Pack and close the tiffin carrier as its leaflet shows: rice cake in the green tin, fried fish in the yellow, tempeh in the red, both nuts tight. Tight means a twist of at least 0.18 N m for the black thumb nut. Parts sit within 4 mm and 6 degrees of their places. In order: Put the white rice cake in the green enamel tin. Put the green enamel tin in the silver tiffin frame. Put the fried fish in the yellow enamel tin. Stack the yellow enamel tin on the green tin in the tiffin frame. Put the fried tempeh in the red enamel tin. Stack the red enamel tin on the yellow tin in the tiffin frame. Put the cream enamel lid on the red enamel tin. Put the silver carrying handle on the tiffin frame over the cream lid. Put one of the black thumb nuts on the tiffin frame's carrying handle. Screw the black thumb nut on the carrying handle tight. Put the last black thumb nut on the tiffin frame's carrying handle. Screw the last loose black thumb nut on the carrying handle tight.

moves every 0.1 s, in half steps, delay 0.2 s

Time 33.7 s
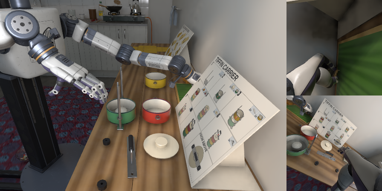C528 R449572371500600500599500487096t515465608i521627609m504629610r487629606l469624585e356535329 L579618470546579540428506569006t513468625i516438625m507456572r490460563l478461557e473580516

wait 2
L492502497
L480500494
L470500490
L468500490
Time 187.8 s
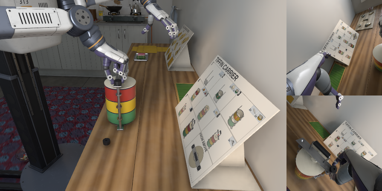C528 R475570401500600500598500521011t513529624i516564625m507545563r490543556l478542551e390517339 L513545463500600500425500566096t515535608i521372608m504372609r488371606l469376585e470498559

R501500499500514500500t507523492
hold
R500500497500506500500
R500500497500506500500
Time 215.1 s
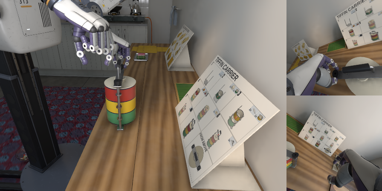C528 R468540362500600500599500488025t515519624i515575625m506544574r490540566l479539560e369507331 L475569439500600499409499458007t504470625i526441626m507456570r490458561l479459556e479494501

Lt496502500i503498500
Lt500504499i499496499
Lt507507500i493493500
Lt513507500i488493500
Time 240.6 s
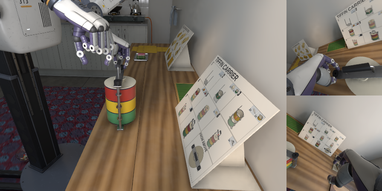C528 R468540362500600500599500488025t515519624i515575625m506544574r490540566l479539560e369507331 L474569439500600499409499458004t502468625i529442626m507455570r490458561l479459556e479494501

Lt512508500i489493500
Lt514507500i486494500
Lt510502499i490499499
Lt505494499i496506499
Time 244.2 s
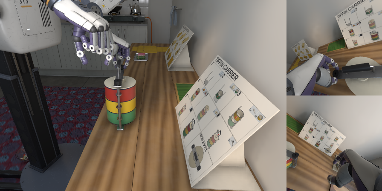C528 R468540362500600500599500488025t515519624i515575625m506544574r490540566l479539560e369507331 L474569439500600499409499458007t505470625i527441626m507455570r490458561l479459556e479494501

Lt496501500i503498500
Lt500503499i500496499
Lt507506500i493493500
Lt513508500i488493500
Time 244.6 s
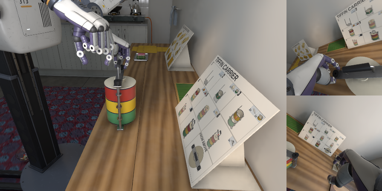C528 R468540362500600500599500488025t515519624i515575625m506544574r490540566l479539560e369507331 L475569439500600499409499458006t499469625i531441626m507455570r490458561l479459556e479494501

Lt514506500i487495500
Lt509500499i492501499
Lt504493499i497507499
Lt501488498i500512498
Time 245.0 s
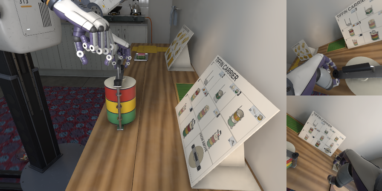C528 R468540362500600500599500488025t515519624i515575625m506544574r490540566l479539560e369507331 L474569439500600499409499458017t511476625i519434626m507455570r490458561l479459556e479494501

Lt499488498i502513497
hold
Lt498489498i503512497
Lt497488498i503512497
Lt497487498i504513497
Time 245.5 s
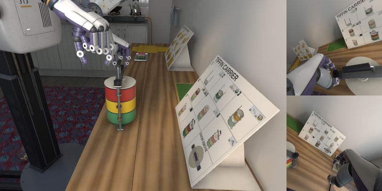C528 R468540362500600500599500488025t515519624i515575625m506544574r490540566l479539560e369507331 L475569439500600499409499458012t514473625i516437626m507455570r490458561l479459556e479494501

Lt497486498i504513497
L500502500t497485497i503514496
Lt498485498i501514496
Lt500485498i500514496
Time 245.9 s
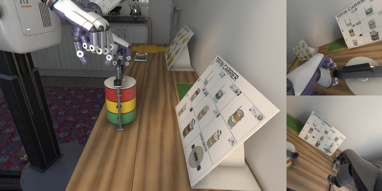C528 R468540362500600500599500488025t515519624i515575625m506544574r490540566l479539560e369507331 L474569439500600499409499458010t508472625i523438627m507455570r490458561l479459556e479494501

Lt497496500i503504500
Lt497499500i504501500
Lt496502500i504499500
Lt498503500i501498499
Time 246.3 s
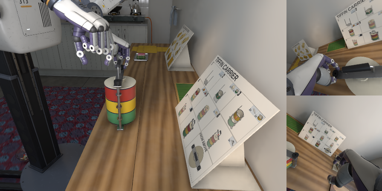C528 R468540362500600500599500488025t515519624i515575625m506544574r490540566l479539560e369507331 L474569439500600499409499458004t501468625i529442626m507455570r490458561l479459556e479494501

Lt504506500i496495500
Lt511507500i489493500
Lt514506500i486494500
Lt511502499i489498499
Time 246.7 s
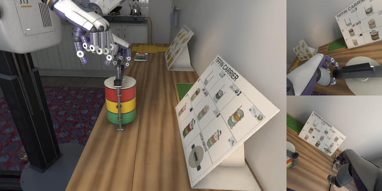C528 R468540362500600500599500488025t515519624i515575625m506544574r490540566l479539560e369507331 L475570439500600499409499458009t500471625i530439626m507455570r490458561l479459556e479494501

Lt506496499i495504499
Lt503490498i500510498
Lt501488498i501513498
Lt499489498i502512497
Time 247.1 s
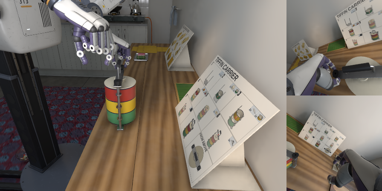C528 R468540362500600500599500488025t515519624i515575625m506544574r490540566l479539560e369507331 L474569439500600499409499458014t515474624i515436625m507456570r490458561l479459556e479494501

Lt498489498i503512497
Lt497489498i504512497
Lt497488498i504512497
Lt497487498i504512497
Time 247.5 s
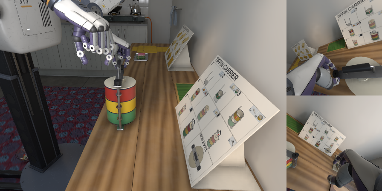C528 R468540362500600500599500488025t515519624i515575625m506544574r490540566l479539560e369507331 L475569439500600499409500458012t513473625i517437626m507455570r490458561l479459556e479494501

Lt498486498i504513496
Lt499486498i503513496
Lt500486498i500513496
Li498513497
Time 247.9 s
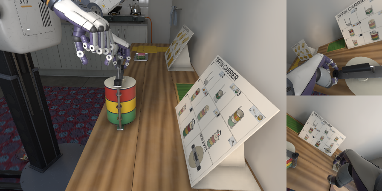C528 R468540362500600500599500488025t515519624i515575625m506544574r490540566l479539560e369507331 L474569439500600499409499458007t506470625i525440626m507455570r490458561l479459556e479494501

Lt497499500i502502500
Lt496502500i504499500
Li503498499
Lt501505500i499495500
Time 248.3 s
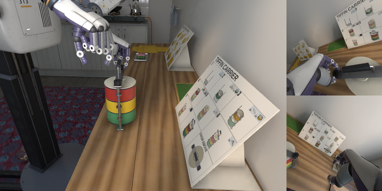C528 R468540362500600500599500488025t515519624i515575625m506544574r490540566l479539560e369507331 L474569439500600499409499458004t501468625i529443626m507455570r490458561l479459556e479494501

Lt508507500i492493500
Lt513507500i487493500
Lt513505500i488496500
Lt508499499i493502499
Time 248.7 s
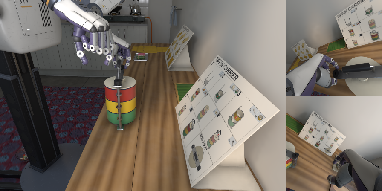C528 R468540362500600500599500488025t515519624i515575625m506544574r490540566l479539560e369507331 L474569439500600499409499458013t505474625i525436626m507455570r490458561l479459556e479494501

Lt504492499i498508499
Lt502488498i501512498
Lt499489498i502512497
Lt498490498
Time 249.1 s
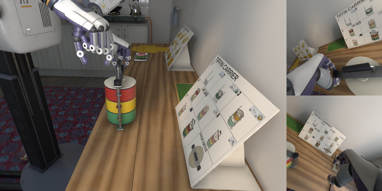C528 R468540362500600500599500488025t515519624i515575625m506544574r490540566l479539560e369507331 L475569439500600499409499458012t515473624i516437626m507455570r490458561l479459556e479494501

Lt497489498i502511497
Lt497489498i504511497
Lt496488498i504512497
Lt497487498i504513497
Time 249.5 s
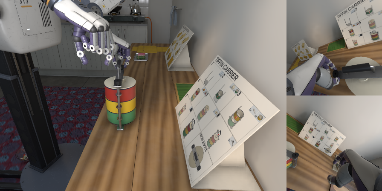C528 R468540362500600500599500488025t515519624i515575625m506544574r490540566l479539560e369507331 L475569439500600499409499458011t513473625i517438626m507455570r490458561l479459556e479494501

Lt498486498i503513496
Lt499486498i502513496
Lt500486498i500513496
Lt497497500i502503500
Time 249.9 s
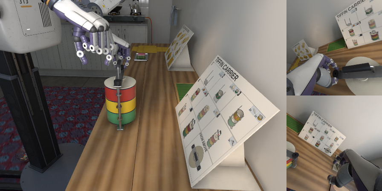C528 R468540362500600500599500488025t515519624i515575625m506544574r490540566l479539560e369507331 L474569439500600499409499458007t506470625i525440626m507455570r490458561l479459556e479494501

Lt496500500i503500500
Lt496502500i504498500
Lt499503500i501497500
Lt506507500i495494500
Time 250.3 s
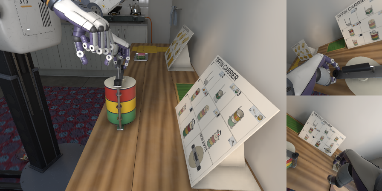C528 R468540362500600500599500488025t515519624i515575625m506544574r490540566l479539560e369507331 L474569439500600499409499458004t500468625i530442626m507455570r490458561l479459556e479494501

Lt512508500i488493500
Lt514506500i487494500
Lt510501499i491499499
Lt505494499i496506499
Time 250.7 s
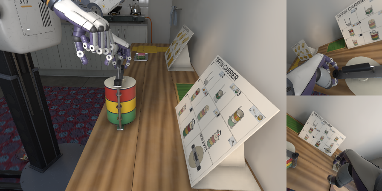C528 R468540362500600500599500488025t515519624i515575625m506544574r490540566l479539560e369507331 L474569439500600499409499458015t508475625i522435626m507455570r490458561l479459556e479494501

Lt502489498i500511498
Lt501488498i501512498
Lt498489498
Li502511497
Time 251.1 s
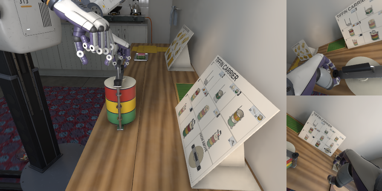C528 R468540362500600500599500488025t515519624i515575625m506544574r490540566l479539560e369507331 L475569439500600499409499458012t515473624i516437626m507455570r490458561l479459556e479494501

Lt497489498i503512497
Lt496488498i504512497
Lt496487498i505513497
Lt496486498i504513496
Lt498486498i502513496
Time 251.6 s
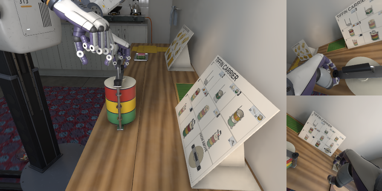C528 R468540362500600500599500488025t515519624i515575625m506544574r490540566l479539560e369507331 L475569439500600499409500458011t512472625i519438626m507455570r490458561l479459556e479494501

Lt500486498i500513496
Lt502486498i499513496
Lt496498500i503502500
Lt495501500i504499500
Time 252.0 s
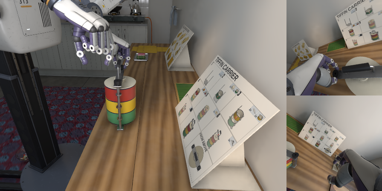C528 R468540362500600500599500488025t515519624i515575625m506544574r490540566l479539560e369507331 L474569439500600499409499458006t504469625i526441626m507455570r490458561l479459556e479494501

Lt497503500i502497500
L500502500t503505500i498495500
Lt510507500i491493500
Lt514507500i487494500
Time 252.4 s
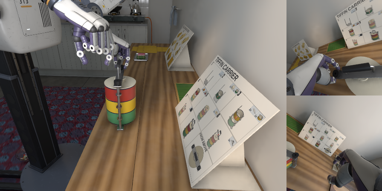C528 R468540362500600500599500488025t515519624i515575625m506544574r490540566l479539560e369507331 L474569439500600499409499458005t499469625i531442626m507455570r490458561l479459556e479494501

Lt512504499i489497499
Lt507498499i494503499
Lt503491498i498509498
Lt501488498i500512498
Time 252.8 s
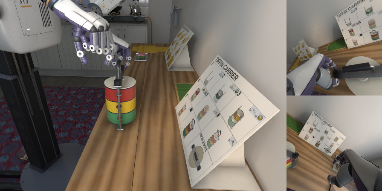C528 R468540362500600500599500488025t515519624i515575625m506544574r490540566l479539560e369507331 L474570439500600499409499458017t513476625i518434626m507455570r490458561l479459556e479494501

Lt498489498i501512498
Li503512497
Lt498489498
Lt497488498i504512497
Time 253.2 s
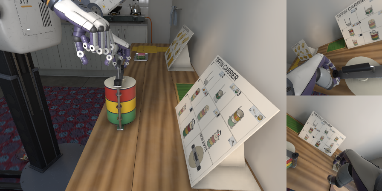C528 R468540362500600500599500488025t515519624i515575625m506544574r490540566l479539560e369507331 L475570439500600499409499458012t515473624i515437626m507456570r490458561l479459556e479494501

Lt496487498i504512497
Lt496486498i505513497
Lt497486498i503514496
Lt498485498i501514496
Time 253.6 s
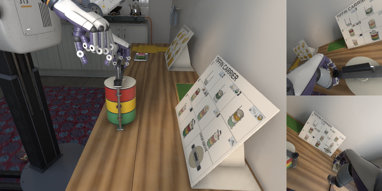C528 R468540362500600500599500488025t515519624i515575625m506544574r490540566l479539560e369507331 L474569439500600499409499458011t511472625i520438626m507455570r490458561l479459556e479494501

Li499514496
Lt497497500i503503500
Lt496500500i504500500
Lt496502500i503498500
